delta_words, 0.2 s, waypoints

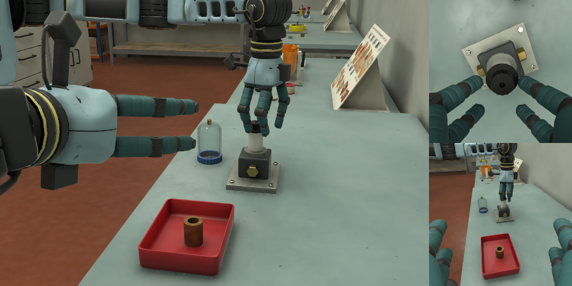R -91 147 462, 35 24 91, 93 1 -36, 112, tips 19 -66 131, 19 66 131, -19 66 131, -19 -66 131. L 97 286 861, 0 100 0, 57 0 82, 37, tips 19 26 131, 19 -27 131, -19 -26 131, -19 26 131. Base. Camera 410, 0 35 93, 100 0 0

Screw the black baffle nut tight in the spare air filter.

R right 0 tipaway 0 L right 4 away 11 ccw 36t500500500i500500500m500501499r500499500 B500500500
